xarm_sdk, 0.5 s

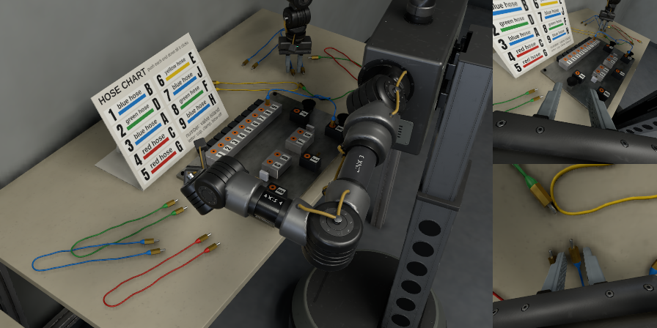R 486 -385 20, 0 0 -100, 89 46 0, 28. L 385 435 250, 30 -81 -50, -94 -34 0, 40. Base. Camera -110 1389 1232, 30 -68 -67, -91 -41 1
right.set_servo_cartesian([485.5, -385.1, 19.9, -179.7, -0.1, 117.4])
right.set_gripper_position(213)
left.set_servo_cartesian([385.3, 435.5, 249.9, -179.7, -60.0, -70.4])
left.set_gripper_position(313)
base.move(0.0, 0.0, 0.0)

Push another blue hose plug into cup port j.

right.set_servo_cartesian([485.2, -384.2, 13.0, -179.9, -0.1, 117.4])
right.set_gripper_position(0)
left.set_servo_cartesian([385.2, 435.6, 249.8, -179.7, -60.0, -70.4])
